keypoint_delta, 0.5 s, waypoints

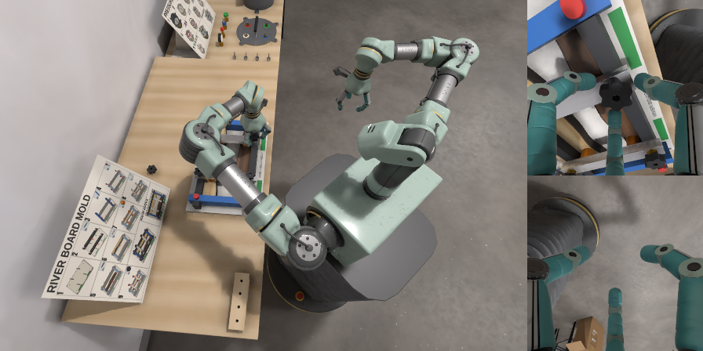R 329 832 712, 0 100 0, 91 1 40, 64, tips 0 -40 147, 35 20 147, -35 20 146. L -49 903 608, 0 100 0, 100 0 0, 49, tips 0 33 147, 28 -16 146, -28 -17 146. Base. Camera 1002, -1 90 43, 100 1 0

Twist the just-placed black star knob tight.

R499500499505500503497500499t500499499i500500500m499500500 L500501500453500560548499439t500500500i500500500m500500500 B500500500
